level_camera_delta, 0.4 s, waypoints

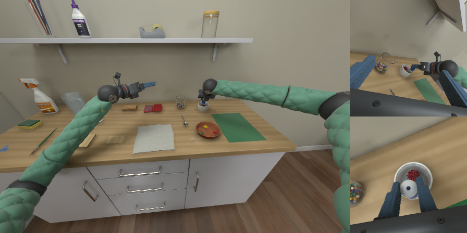R 223 388 814, 8 72 69, 99 0 -12, 27. L -157 229 644, 68 7 73, 67 -44 -59, 110. Camera 1406, 0 56 83, 100 0 0

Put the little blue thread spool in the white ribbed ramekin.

R502500504501500500492 L499500500
